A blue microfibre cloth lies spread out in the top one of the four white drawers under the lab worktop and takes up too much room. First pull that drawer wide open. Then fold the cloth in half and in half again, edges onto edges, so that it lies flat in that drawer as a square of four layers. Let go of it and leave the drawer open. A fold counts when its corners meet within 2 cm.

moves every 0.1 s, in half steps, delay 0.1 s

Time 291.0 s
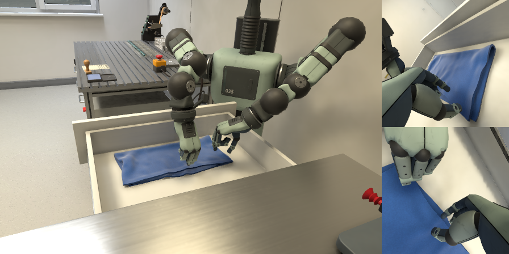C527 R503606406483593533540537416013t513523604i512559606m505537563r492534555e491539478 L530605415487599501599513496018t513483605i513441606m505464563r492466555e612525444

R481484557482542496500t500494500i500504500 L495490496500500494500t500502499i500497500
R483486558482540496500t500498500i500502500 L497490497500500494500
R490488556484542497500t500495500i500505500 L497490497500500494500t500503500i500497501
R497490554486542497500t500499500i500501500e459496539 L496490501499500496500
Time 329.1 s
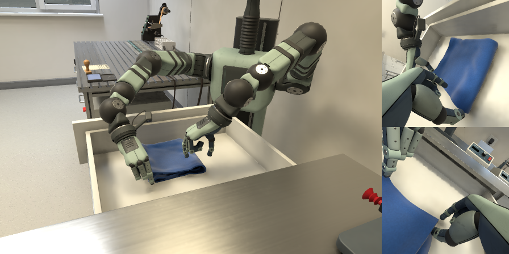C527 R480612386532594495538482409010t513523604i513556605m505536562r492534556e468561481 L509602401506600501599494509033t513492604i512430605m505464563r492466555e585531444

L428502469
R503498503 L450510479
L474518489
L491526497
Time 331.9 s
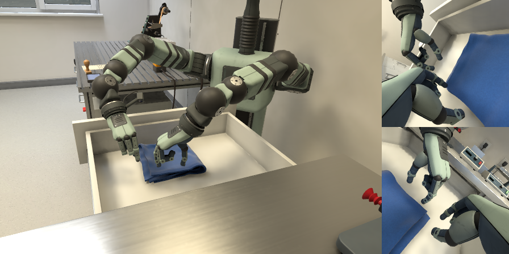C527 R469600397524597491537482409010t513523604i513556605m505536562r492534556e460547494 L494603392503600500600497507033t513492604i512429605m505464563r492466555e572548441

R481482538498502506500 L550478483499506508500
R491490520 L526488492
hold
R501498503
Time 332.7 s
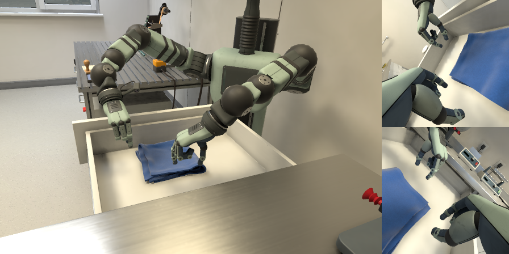C527 R463596405519598489537483409010t513523604i513556605m505536562r492534556e456542503 L504599388497600500600503503033t513492604i512429605m505464563r492466555e582544438

R504498499 L540524456502506501500
L546526450500506500500
L542524457500506500500
L530516472
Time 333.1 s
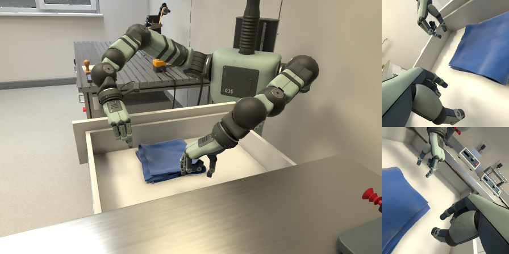C527 R463596405519598489537483409010t513523604i513556605m505536562r492534556e456542503 L511603379496600500600504499033t513492604i512429605m505464563r492466555e583552434

L516508489
hold
hold
hold
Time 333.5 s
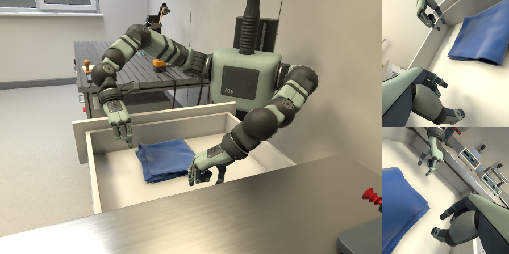C527 R463596405519598489537483409010t513523604i513556605m505536562r492534556e456542503 L515606375496600501600504497033t513492604i512429605m505464563r492466555e583557432

L499492523499492502500t500499500
L495484545499484502500t500498500i500502500
L495474566499476504500t500495500i501504500m500500499
L493474578499470504500t500498500i500501500m500499500
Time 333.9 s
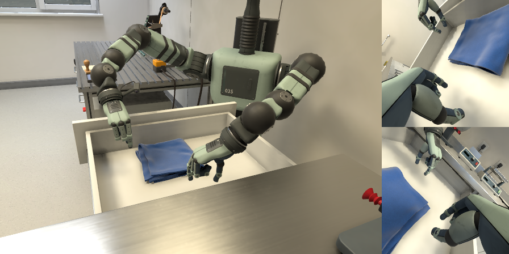C527 R463596405519598489537483409010t513523604i513556605m505536562r492534556e456542503 L514604381495600500600505505031t513491604i512430605m505464563r492466555e587548434

L491480590499466504500e527412545
L488492599499466504500t500501500i500499500
L488506591499470502500
L490514575499476502500
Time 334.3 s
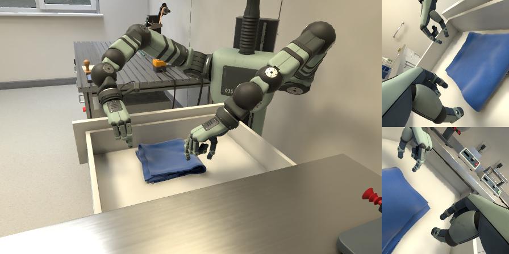C527 R463596405519598489537483409010t513523604i513556605m505536562r492534556e456542503 L512601399492600497595508529030t513490604i512431605m505463563r492466555e593529443

L494524551499486502500
L497530527500492500500
L499532508
L501530503
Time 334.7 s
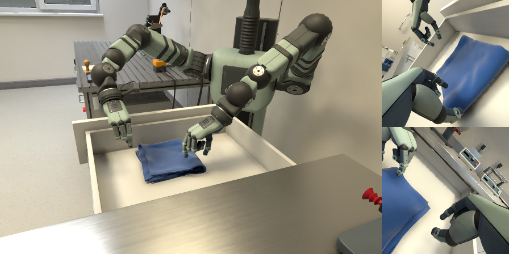C527 R463596405519598489537483409010t513523604i513556605m505536562r492534556e456542502 L510606407492600496592509538030t513490604i513431605m505463563r492466555e591524448

L501520503
L503508503
hold
hold
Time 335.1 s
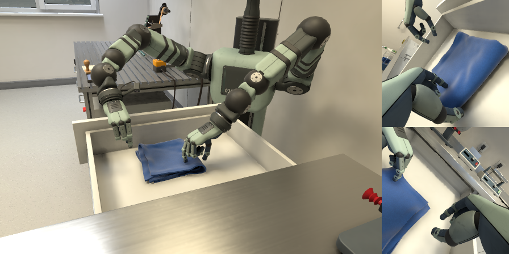C527 R463596405519598489537483409010t513523604i513556605m505536562r492534556e456542502 L510610407492600496592509538030t513490604i513431605m505463563r492466555e590526447

hold
hold
L500498500
L501498498
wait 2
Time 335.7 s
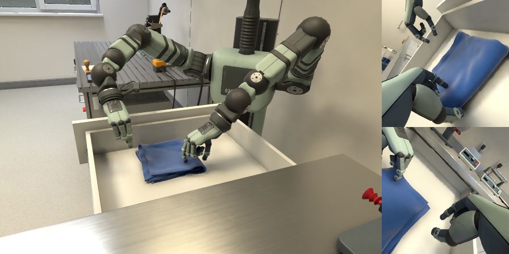C527 R463596405519598489537483409010t513523604i513556605m505536562r492534556e456542503 L510610407492600496592509538030t513490604i513431605m505463563r492466555e590526447

hold
L500498500t500498500i500503500
L498498499501500503500t500493500i500507500m500501499
Lt500498500i500501500m500501500
L498498499t500496500i500502500
L498498499i500503500
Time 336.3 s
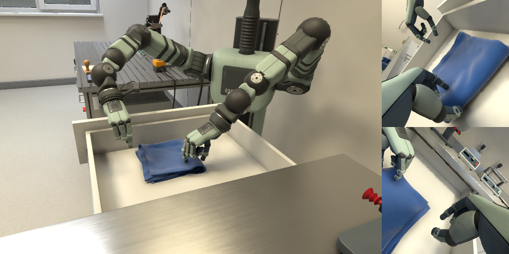C527 R463596405519598489537483409010t513523604i513556605m505536562r492534556e456542502 L510610407491600497592509538024t513486604i513436605m505464562r492466555e590527446

L496498501t501483497i502519496m500500498r500500499
Lt503470490i504531489m500500497r500500497
L498498499t504463485i506535483
L498498499t503472487i504525487m500500497
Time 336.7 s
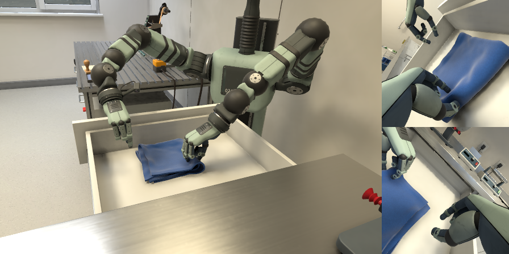C527 R463596405519598489537483409010t513523604i513556605m505536562r492534556e456542502 L508610407491600497592509538002t514473602i514451602m505464561r492466554e589527446

L496498499t503475488i504522489m500500497r500500498
L496498499t503474487i504523488r500500498
L498498499t503473486i504525486m500500497r500500498
L498498499r500500498
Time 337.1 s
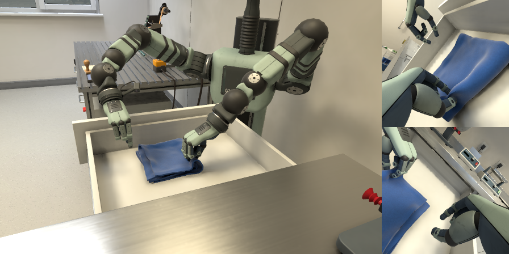C527 R463596405519598489537483409010t513523604i513556605m505536562r492534556e456542502 L507610406491600497592509538000t514470602i515453602m506464557r492466551e588527446

L498498499t503475488i504523488m500500497r500500498
Lt502479491i503519491r500500498
Lt501484494i502514494m500499498r500499498
Lt501489497i502510497
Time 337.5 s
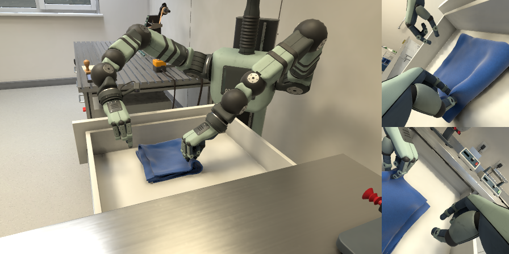C527 R463596405519598489537483409010t513523604i513556605m505536562r492534556e456542502 L507609406491600497592509538000t513470603i514454603m506463554r492466548e588528446

Lt500492498i501507498m500499499
Lt500493499i501505499r500499499
L504498501t500496499i500502499m500500501r500500501
L508498503501500498500t500499500i500498500m500501506r500501505
L509498503t500506501i499492501m500501505
L509498505t500503501i499495501m500500507r500501505
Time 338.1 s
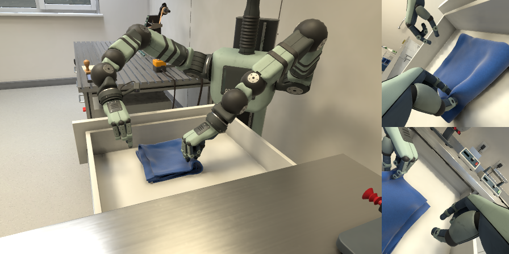C527 R463596405519598489537483409010t513523604i513556605m505536562r492534556e456542502 L507609406492600497592509538001t513471604i514452604m506463555r492465549e588528446

L509498505t499507501i498493501r500500504
L509498505t499502500i499498500m500500504
L509498503t500504500i500496500
L508498503t500500499i500501500
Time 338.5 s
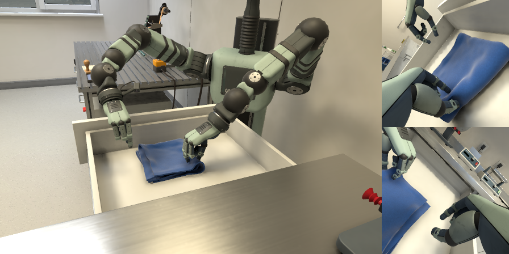C527 R463596405519598489537483409010t513523604i513556605m505536562r492534556e456542502 L509609407492600497592508538010t512477605i512444606m506463561r492466555e589527446

L508500503t500503500i500497500
L507500504t500501500i500499500
L507498504t500504500i500496500
L507498504t500501500i500499500
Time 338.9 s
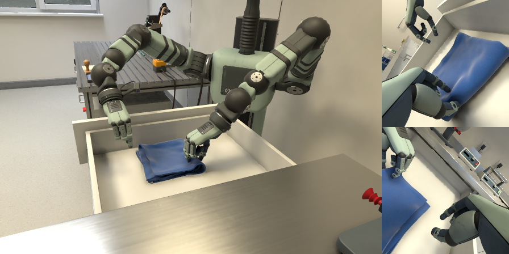C527 R463596405519598489537483409010t513523604i513556605m505536562r492534556e456542502 L510609407492600497592508538013t512479605i513442605m506464563r492466555e590526446

L508498503t500504500i500496500
L508498503t500506500i500494500
L504494501t500510500i500491500
L502490501t500510500i500491500
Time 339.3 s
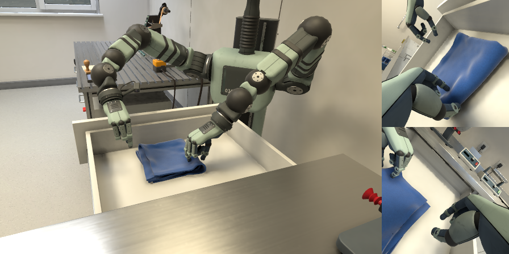C527 R463596405519598489537483409010t513523604i513556605m505536562r492534556e456542502 L511609407492600497592508538019t512482605i513438606m506464563r492466555e591526447

L500480500
L500472500
L500468500
L499472502
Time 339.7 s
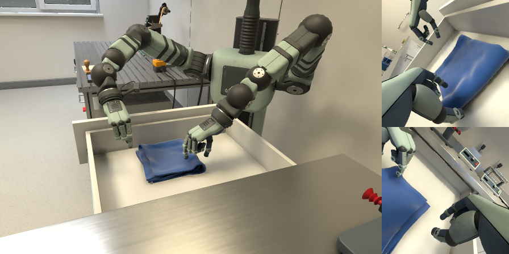C527 R463596405519598489537483409010t513523604i513556605m505536562r492534556e456542502 L511606407492600497592508538032t512492605i513430606m506464563r492466555e591524448

L499482502
hold
hold
R511504491501498496500 L492500493499506496500
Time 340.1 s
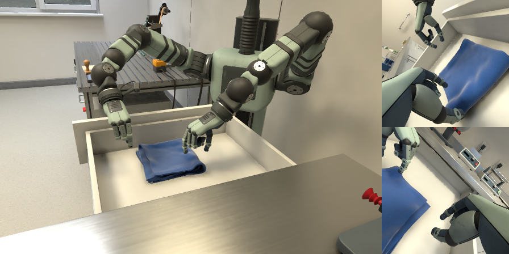C527 R463596405519598489537483409010t513523604i513556605m505536562r492534556e456542502 L510602407492600497592508538033t512492605i513430606m506464563r492466555e592523449

R520510477503498492500 L482498484501512490500
R529518463506498489500 L469498473505520485500
R537524453506498487500 L460500468506524483500
R545528448504496487500 L453502463504524482500
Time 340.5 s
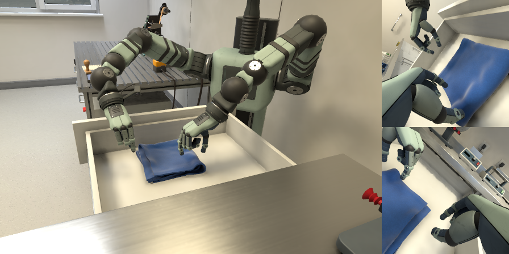C527 R467598401524597491537483409010t513523604i513556605m505536562r492534556e458545497 L507602404499600499595502531033t512492605i513430606m506464563r492466555e586527448

R547530448504496489500 L453504463504520482500
R544530458503498492500 L459510471503514491500
R536530468 L468514481
R525526483 L483518488498500499500
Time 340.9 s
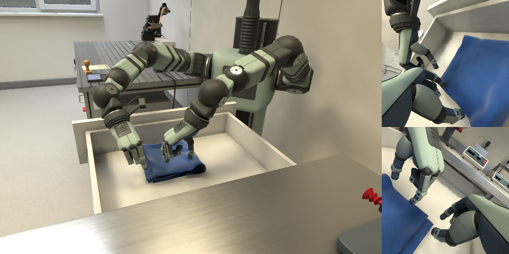C527 R476605390532595496538483409010t513523604i513556605m505536562r492534556e465555485 L497603397510599502598490516033t512492605i513430606m506464563r492466555e572541445

R515522494 L495520496
R504516501 L500520500
R504510501 L502516501
L500510500
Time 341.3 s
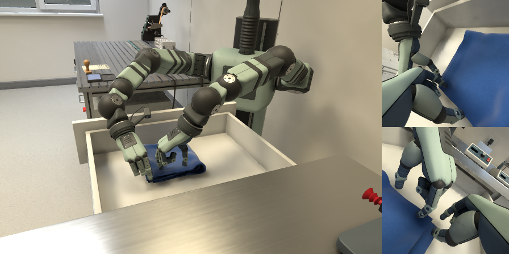C527 R479610387532595495538483409010t513523604i513556605m505536562r492534556e467559482 L494608395511599501598489516033t512492605i513430606m506464563r492466555e569546444

R503502503 L499504502
L497500501
L497500501
L496500499
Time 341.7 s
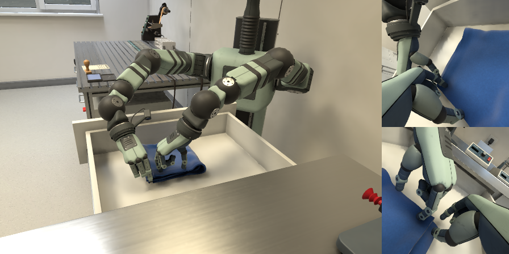C527 R479611387532595495538483409010t513523604i513556605m505536562r492534556e467559482 L494609395511599501598489516033t512492605i513430606m506464563r492466555e568548444

L498498499
L499498502
hold
hold
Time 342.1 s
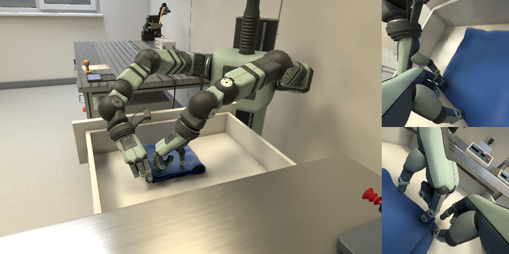C527 R479611387532595495538483409010t513523604i513556605m505536562r492534556e467559482 L492609395511599501598489516033t512492605i513430606m506464563r492466555e567549444

hold
hold
Li499499500
hold
Li500499499
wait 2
Li500499500
Li500500501
hold
L499498502502500501500
L497496501
R502496501 L497494501
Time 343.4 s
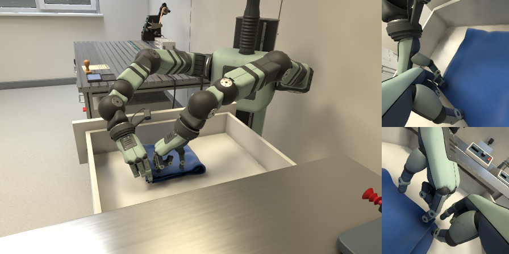C527 R479611387532595495538483409010t513523604i513556605m505536562r492534556e467559482 L492609395510599502598489516033t512492605i513430606m506464563r492466555e567550444

R502492501 L504486501
R499484502 L510478501
R491474508499500502500 L517472499
R482466517499500504500 L524472498499500502500
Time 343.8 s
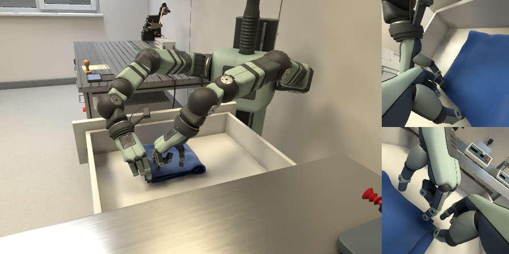C527 R478609387532595495538483409010t513523604i513556605m505536562r492534556e468559482 L492606394510599502598489516033t512492605i513430606m506464563r492466555e567549444

R469462530496502507500 L530474493
R459462545494502511500 L535474489501504504500
R456462561496502513500 L542478482500512513500
R458464568496502511500e461456567 L544482477497518520500
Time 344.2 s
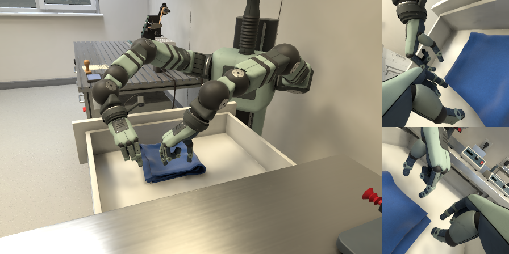C527 R471602394526596492538482409010t513523604i513556605m505536562r492534556e463551489 L498601392508600502599492514033t512492605i513430606m506464563r492466555e572544443

R468470559497502509500e468470559 L539486479498518518500
R477478543497502508500 L528490486497514514500
R488488523 L515496492
L507498498
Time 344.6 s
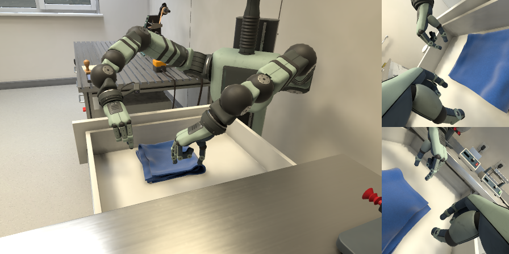C527 R464596404520597489537482409010t513523604i513556605m505536562r492534556e456543501 L504599388497600500600503503033t512492605i513430606m506464563r492466555e581543438

R501498503
hold
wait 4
R504498499
hold
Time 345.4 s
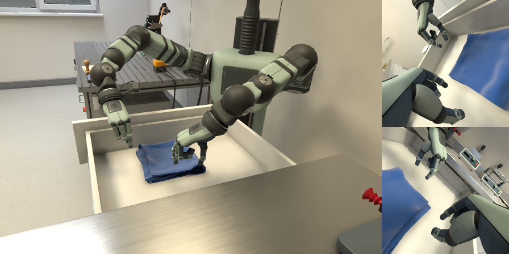C527 R463596405520597490537483409010t513523604i513556605m505536562r492534556e456543502 L504599388496600500600504503033t512492605i513430606m506464563r492466555e582543438

hold
R501498503
R499488504t500496501i500503500 L506486508501498503500t500501500i500498500
R496466505 L513466519501494503500
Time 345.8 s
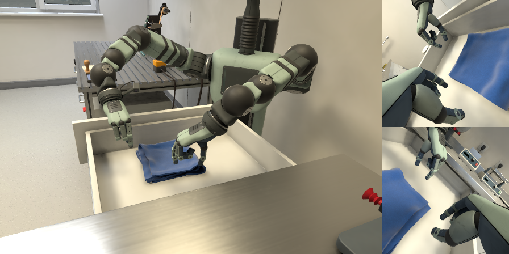C527 R464596404520597490537483409010t513523604i513556605m505536562r492534556e456543502 L504599388496600500600504503033t512492605i513430606m506464563r492466555e582543438

R493442508499500502500t500496500i500504500 L520440534499490504500t500504500i500496500
R490420511t500495500i500506500 L528420548498484506500
R484414516497502501500t500498500i499502500 L535410558499482508500t500504500i500497500
R476418521497504501500t500496500i499504500 L542414569499480508500t500504500i500496500
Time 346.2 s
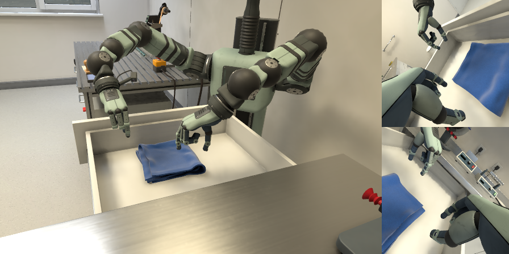C527 R462586406519598489538483409017t513519605i513560605m505536562r492534556e457538504 L508588393494600499599506510037t512495605i512426606m506464563r492466555e589531443

R468432527496506501500t500498500i500501500 L548426577499480508500t500504500i500496500e575426559
R459444533494506500500t500495500i500505500 L550436584497480508500e577436566
R456452538493508502500t500498500i500501500 L551444587498480506500t500503500i500497500e574446569
R456456538493508502500t500496500i500504500 L551448587498480506500
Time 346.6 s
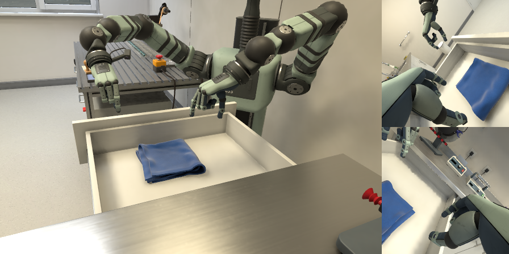C527 R455571411519597485534480408022t512515605i513563605m505536562r492534556e457533509 L517572409487599497596513524044t512499605i512422606m506464563r492466555e605515456

R463460534494508500500t500498500i500501500 L547456575498482506500t500502500
R473472525t500495500i500505500 L536468556499486504500
R485484514497504501500t500493500i500507500 L521480532501492503500e528494522
R494494504t500490500i500510500 L508492513e514502503
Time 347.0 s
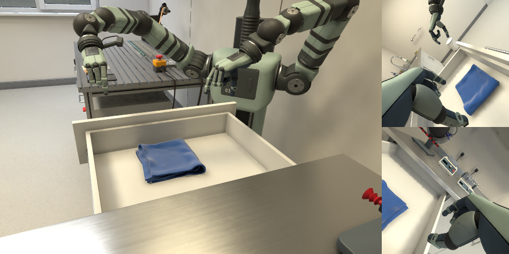C527 R447563418517597480530476408027t512512605i513567605m505536562r492534556e456531516 L526563424484598493591518536048t512502605i512420606m506464563r492466555e618507470

Rt500489500i500511500
hold
hold
hold
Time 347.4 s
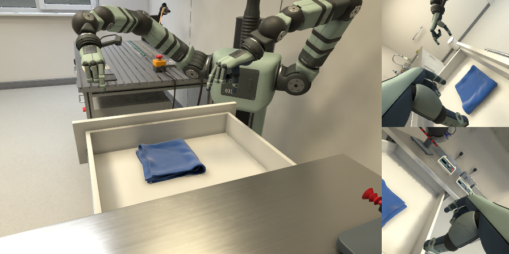C527 R446563418517597480529476407045t512500605i512579606m505536562r492534556e456531517 L527563425483598494591518538048t512502605i512420606m506464563r492466555e620507471

L504498501
hold
hold
hold
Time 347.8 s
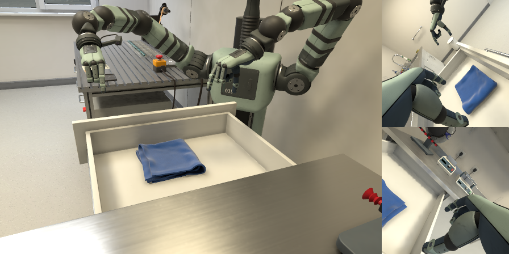C527 R446563418517597480529476407047t512498605i513580606m505536562r492534556e456531517 L527562425483598494591518538048t512502605i512420606m506464563r492466555e620507471

hold
hold
hold
hold
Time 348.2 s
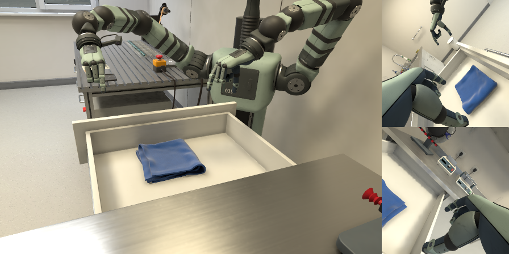C527 R446563418517597480529476407047t512498605i513580606m505536562r492534556e456531517 L527562425483598494591518538048t512502605i512420606m506464563r492466555e620507471

done
